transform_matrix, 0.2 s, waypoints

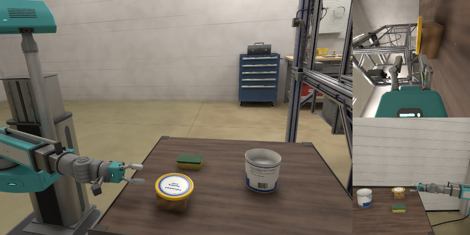R 224 734 878, 0 100 0, 0 0 -100, 38. Camera 820 1012 1267, -92 -23 -31, -23 97 -5
matrix: 1.000 0.001 -0.001 0.224 0.001 0.000 1.000 0.734 0.001 -1.000 0.000 0.878; gripper: 0.038

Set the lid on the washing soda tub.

matrix: 1.000 0.001 -0.001 0.224 0.001 0.006 1.000 0.734 0.001 -1.000 0.006 0.867
